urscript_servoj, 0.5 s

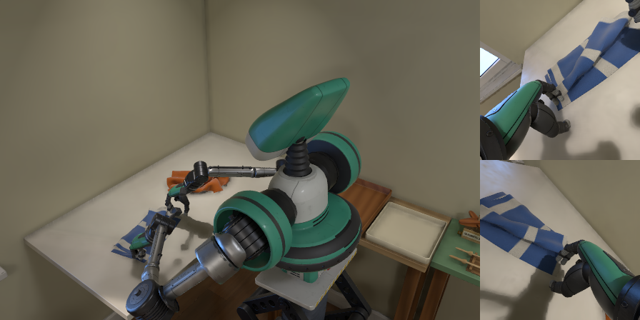R joints 52 26 -57 90 30 -69 38, 568 -52 51, -2 0 -100, 97 25 -2, 42, tips 15 18 125, 23 76 125, 6 75 125, -10 40 66, -22 40 59. L joints 43 47 -59 109 24 -75 67, 499 174 16, -4 -1 -100, -98 -18 4, 41, tips 15 -19 124, 23 -75 125, 6 -75 125, -10 -40 66, -21 -39 60. Torso joints 275. Base. Camera -424 848 1072, 52 -68 -51, -79 -61 0
servoj([0.9035, 0.4518, -0.9940, 1.5770, 0.5227, -1.2124, 0.6635]) # right
rq_move(143) # right
set_thumb([0.015, 0.018, 0.125]) # right
set_index([0.023, 0.076, 0.125]) # right
set_middle([0.006, 0.075, 0.125]) # right
set_ring([-0.010, 0.040, 0.066]) # right
set_little([-0.022, 0.040, 0.059]) # right
servoj([0.7554, 0.8199, -1.0382, 1.9019, 0.4162, -1.3089, 1.1725]) # left
rq_move(145) # left
set_thumb([0.015, -0.019, 0.124]) # left
set_index([0.023, -0.075, 0.125]) # left
set_middle([0.006, -0.075, 0.125]) # left
set_ring([-0.010, -0.040, 0.066]) # left
set_little([-0.021, -0.039, 0.060]) # left
set_torso([0.275])
set_base([0.000, 0.000, 0.0000])

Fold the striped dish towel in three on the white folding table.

servoj([0.8842, 0.4556, -1.0010, 1.5707, 0.5132, -1.1967, 0.6632]) # right
set_index([0.024, 0.076, 0.125]) # right
set_little([-0.021, 0.040, 0.059]) # right
servoj([0.7558, 0.8185, -1.0388, 1.8991, 0.4179, -1.3096, 1.1709]) # left
set_index([0.023, -0.076, 0.126]) # left
set_little([-0.021, -0.039, 0.059]) # left
set_base([0.000, 0.000, 0.0001])
